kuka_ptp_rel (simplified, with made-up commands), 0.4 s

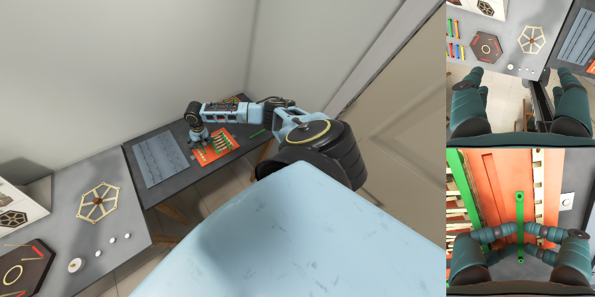R joints 42 49 -60 88 61 -80 -36, 478 -289 807, 0 0 -100, 36 93 0, 7, tips 19 -11 109, 19 12 109, -19 12 109, -19 -12 109. L joints 98 40 -70 76 -90 115 -53, 533 249 1180, 0 0 -100, 0 -100 0, 112, tips 19 66 131, 19 -66 131, -19 -66 131, -19 66 131. Torso joints 744. Base. Head -47 57. Camera 103 -52 1432, 38 -40 -84, -73 -69 0

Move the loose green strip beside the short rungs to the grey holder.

R: PTP_REL {A1 -0.06, A2 -0.09, A3 -0.02, A4 -0.30, A5 -0.03, A6 0.17, A7 -0.19}
R: GRIP(6.6)
L: PTP_REL {A1 0.00, A2 -0.03, A3 -0.01, A4 -0.05, A5 -0.01, A6 0.00, A7 -0.02}
